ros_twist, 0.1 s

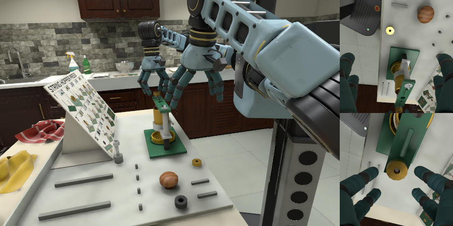R 438 2 199, -1 0 -100, 74 67 -1, 48, tips 18 -32 131, 19 32 131, -19 32 131, -19 -32 131. L 262 258 242, 14 -21 -97, 85 53 1, 112, tips 18 66 131, 19 -66 131, -19 -67 131, -19 66 131. Base. Camera 229 754 377, 19 -92 -34, -98 -18 -4

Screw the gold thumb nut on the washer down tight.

right_twist: {linear: {x: 0.003, y: 0.005, z: 0.003}, angular: {x: -0.01, y: 0.00, z: 0.24}}
right_gripper: {position: 0.048}
right_thumb: {thumb_x: 0.000, thumb_y: 0.000, thumb_z: 0.000}
right_index: {index_x: 0.000, index_y: 0.000, index_z: 0.000}
right_middle: {middle_x: 0.000, middle_y: 0.000, middle_z: 0.000}
right_ring: {ring_x: 0.000, ring_y: 0.000, ring_z: 0.000}
left_twist: {linear: {x: 0.000, y: 0.000, z: 0.000}, angular: {x: 0.00, y: 0.00, z: 0.00}}
left_gripper: {position: 0.112}
left_thumb: {thumb_x: 0.000, thumb_y: 0.000, thumb_z: 0.000}
left_index: {index_x: 0.000, index_y: 0.000, index_z: 0.000}
left_middle: {middle_x: 0.000, middle_y: 0.000, middle_z: 0.000}
left_ring: {ring_x: 0.000, ring_y: 0.000, ring_z: 0.000}
cmd_vel: {linear: {x: 0.000, y: 0.000}, angular: {z: 0.00}}
